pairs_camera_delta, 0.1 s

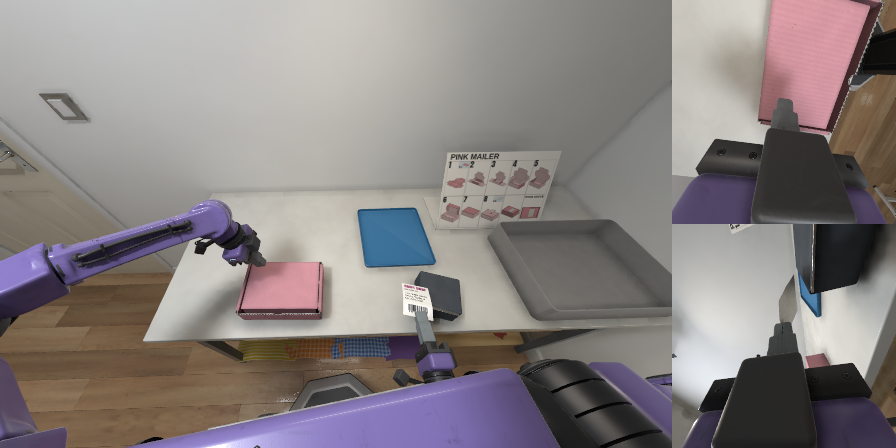R 219 241 579, -3 -72 69, -2 69 72, 0. L -222 111 653, 25 59 77, 1 79 -61, 0. Base. Head -9 50. Camera 727, 0 -64 -77

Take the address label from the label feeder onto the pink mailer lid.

R: position x=-69 y=-12 z=+4 rotation rx=+0.8 ry=-1.9 rz=-2.3 grip=-1 | L: position x=+0 y=+0 z=+0 grip=+1 | base forward=+0 left=+0 turn_left=+0.0
